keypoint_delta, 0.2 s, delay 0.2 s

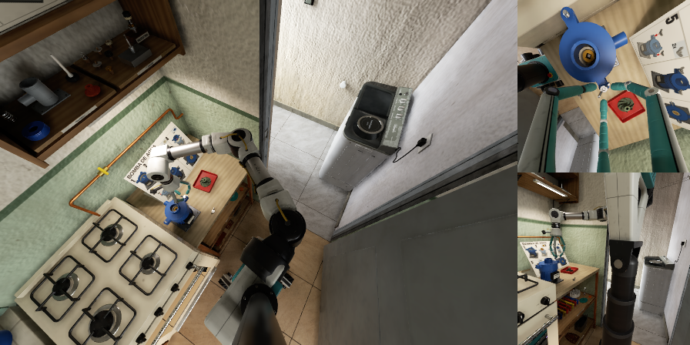R -409 999 375, 0 100 0, -8 0 100, 33, tips 0 -23 199, 20 11 200, -20 11 199. Base. Camera 1984, 0 89 46, 100 0 0

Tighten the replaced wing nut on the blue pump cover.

R500499501543501521456501479t500500500i500501499m500500500 B500500500
